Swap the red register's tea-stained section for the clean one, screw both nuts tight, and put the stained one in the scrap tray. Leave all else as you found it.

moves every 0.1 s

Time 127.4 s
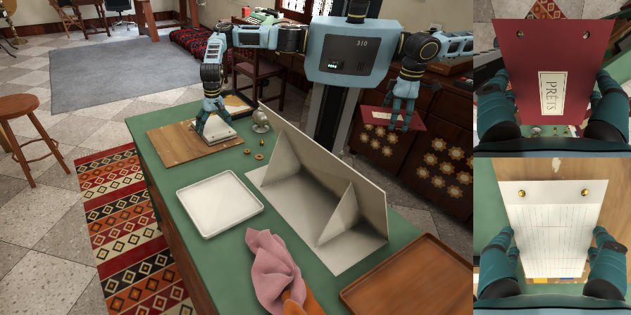C539 R473643486501600499413500451112t519436631i519568630m481568629r481436631e482577562 L623610447500600500476500403112t519570628i519431629m481431629r481570628e699552457

R501502500502500501500t500508502i500486504m500488504r500511503
Rt500503501i500495502m500496502r500504501
Rt500499500i500501499m500501500r500499500
Rt500497499i500503498m500503499r500497499 Lt499490504
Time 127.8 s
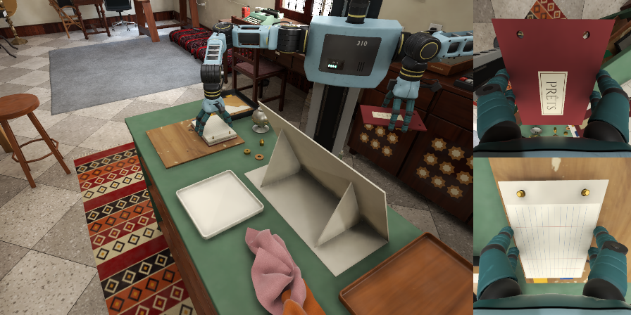C539 R473644486500600500413500451112t519435631i519569629m481569629r481435631e482577561 L623610447500600500476500403112t519570628i519431629m481431629r481570628e699552457

Rt500495498i500505497m500505498r500495498
Rt500488493i500512492m500510493r500488493
Ri500508495m500508495r500489494
Rt500493496i500504498m500505497
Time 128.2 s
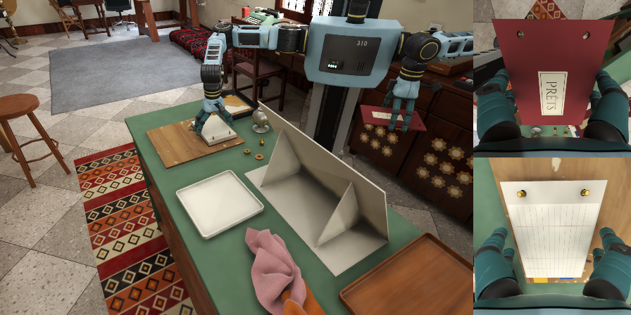C539 R473644486500600500413500451112t519425626i519577624m481576625r481426626e482577561 L623610447500600500476500403112t518570628i519431629m481431629r481570628e699552457

Rm500501500
Rr500499499
Rm500499500
R501499501
R501497501
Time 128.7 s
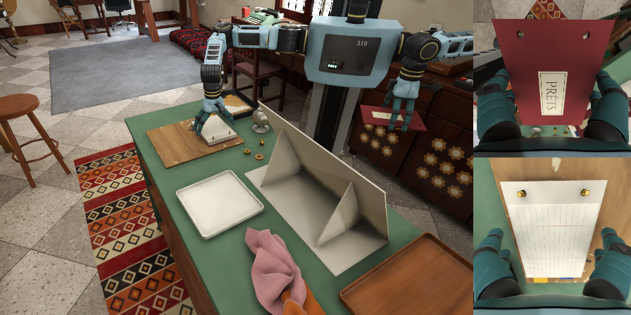C539 R473644486500600500413500451112t519423625i519577625m481577625r481423624e482577561 L623610447500600500476500403112t518570628i519431629m481431629r481570628e699552457

R501489501
R501480500
R501473500
R500469500
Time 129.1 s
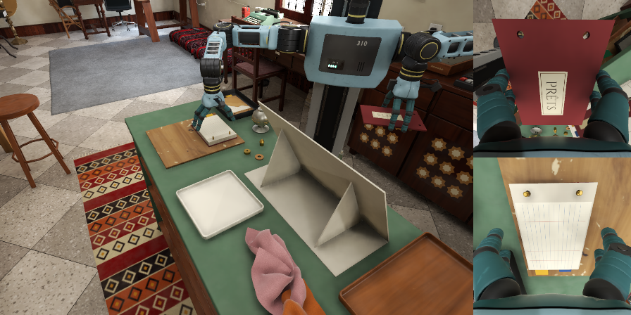C539 R473637486500600500413500451112t519423625i519577625m481577624r481423624e482577562 L623610447500600500476500403112t518570628i519431629m481431629r481570628e699552457

R500461501
R500454502
R501457502
R500467502500500500500
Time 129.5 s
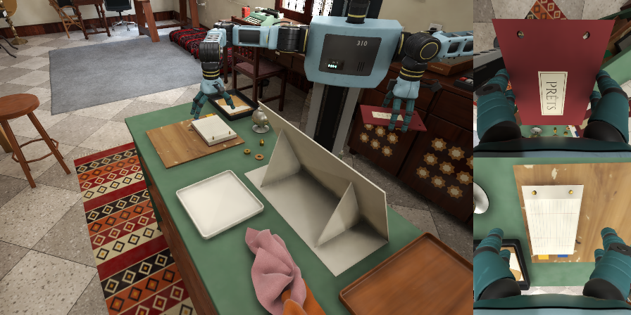C539 R473624486500600500413500451112t519423625i519577625m481577624r481423624e482576562 L623610447500600500476500403112t518570628i519431629m481431629r481570628e699552457

R501481502
R500491501
hold
hold
